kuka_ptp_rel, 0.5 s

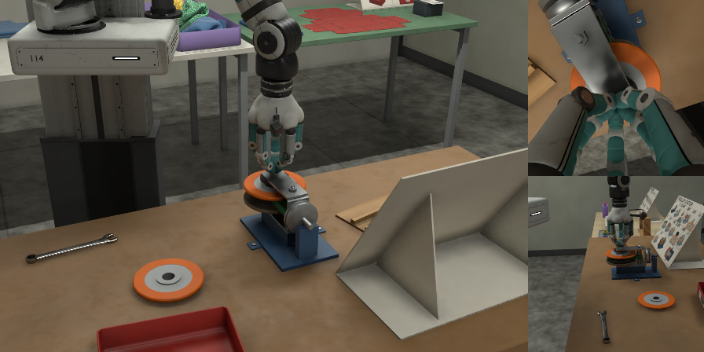R joints -58 39 106 0 35 -155, 332 437 135, 0 0 -100, -83 -55 0, 1, tips 0 -8 144, 9 -3 145, 5 8 144, -6 7 144, -8 -2 145. Torso joints 861. Camera 1439 381 664, -89 3 -45, 3 100 1

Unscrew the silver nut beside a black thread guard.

PTP_REL {A1 -0.13, A2 -0.53, A3 0.31, A4 0.05, A5 0.33, A6 -3.59}
GRIP(0.0)
